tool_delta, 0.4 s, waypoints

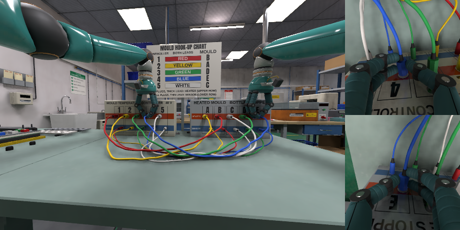R 351 20 468, 1 100 8, -100 1 -7, 9, tips 0 -12 145, 12 13 146, -12 15 147. L -114 21 508, 0 100 8, -97 -2 25, 9, tips 0 13 145, 12 -13 146, -12 -14 147. Base. Camera 126, 0 5 100, 100 0 0

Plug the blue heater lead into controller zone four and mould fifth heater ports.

R489497502500499500491t500523487i500482492m500479491 L489502502500499500491t500476487i500517492m500520491 B500500500
